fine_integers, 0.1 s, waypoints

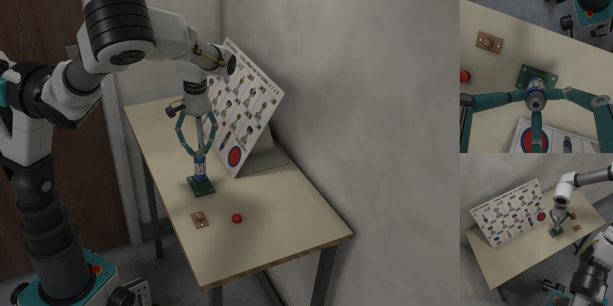R 266 -414 122, 0 -1 -100, 74 68 -1, 27, tips 0 -20 199, 17 9 199, -17 10 199. Base. Camera -524 -985 875, 68 40 -61, 51 -86 0
26602,-41428,12197,-12636,-28762,134,2696,0,-2035,19861,1656,941,19945,-1738,1038,19931,0,0,0

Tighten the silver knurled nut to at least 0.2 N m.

26565,-41420,12135,-12494,-28860,223,3546,0,-2395,19964,2072,1241,19940,-2081,1224,19938,20,-1,-1
